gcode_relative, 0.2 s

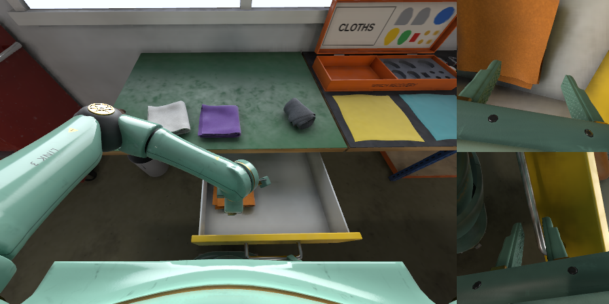R 152 -178 720, 55 43 -71, 79 -1 61, 26. L 336 -8 736, 11 6 -99, -99 1 -11, 81. Base. Head 0 57. Camera 169 0 1279, 54 0 -84, 0 -100 0

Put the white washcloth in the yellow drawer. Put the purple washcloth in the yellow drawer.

T1 G91 G1 X-5.7 Y-4.6 Z3.9 A0.6 B0.2 C0.7 S25.8
